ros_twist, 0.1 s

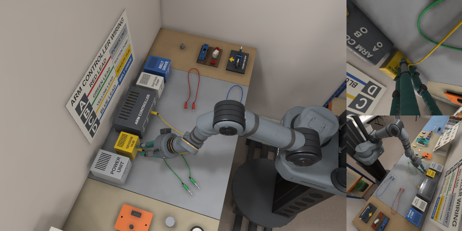R 697 200 854, 72 0 -69, -69 -1 -72, 26. Camera 413 615 1963, 16 -48 -86, -95 -30 -1

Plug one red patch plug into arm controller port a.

twist: {linear: {x: -0.068, y: -0.006, z: 0.067}, angular: {x: 0.00, y: 0.00, z: 0.00}}
gripper: {position: 0.026}
